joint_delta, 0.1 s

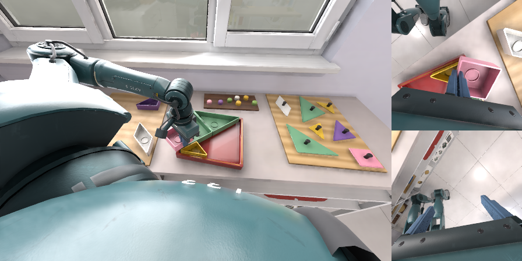R joints 49 91 -18 125 -71 114 -142, 287 -385 310, 0 0 -100, 0 -100 0, 110. L joints 82 77 -99 138 -103 81 52, 294 276 99, 0 0 -100, 17 98 0, 2. Torso joints 341. Base. Head 40 50. Camera 88 50 525, 49 41 -77, 64 -77 0

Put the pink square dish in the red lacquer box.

R507486508494501519506500 L537406483461523505528498 T495
